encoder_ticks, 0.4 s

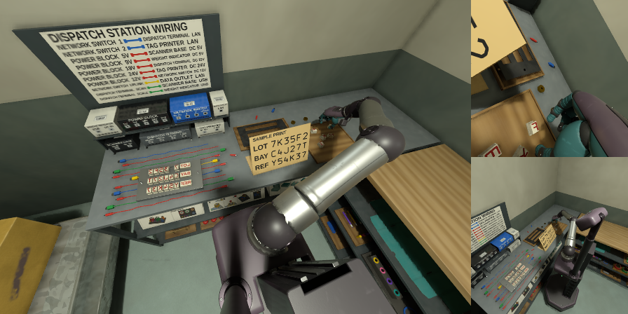R joints 76 68 35 46 5 56 -93, 467 -565 143, 8 -20 -98, 94 35 0, 25, tips 15 20 124, 15 75 126, 6 43 74, -10 40 66, -22 39 60. Torso joints 758. Base. Camera 9 127 773, 54 -18 -83, -32 -95 0
2916,2817,2445,2570,2108,2685,991,25,15,20,124,15,75,126,6,43,74,-10,40,66,-22,39,60,758,0,0,2048

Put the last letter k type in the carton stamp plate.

2892,2950,2416,2449,2105,2624,995,24,16,19,124,15,75,126,6,44,74,-10,40,66,-21,39,60,758,0,0,2048
